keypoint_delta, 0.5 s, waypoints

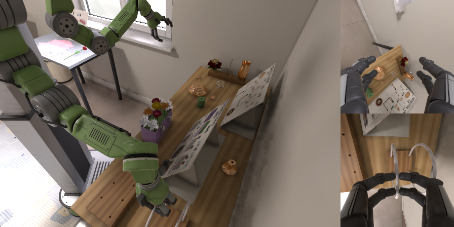R -27 616 209, 14 99 -8, 85 -16 -50, 4, tips 18 -10 131, 18 11 131, -18 11 131, -18 -11 131. L -31 437 1186, 51 74 43, 57 -67 48, 95, tips 18 56 147, 18 -55 147, -18 -55 147, -18 56 147. Base. Camera 1535, 1 70 71, 100 -2 0

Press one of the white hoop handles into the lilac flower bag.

R500495500505500498497502503t500507494i500484490m500484491r500516491 L500500500502497502498503498t500500500i500499500m500500500r500500500 B500500500
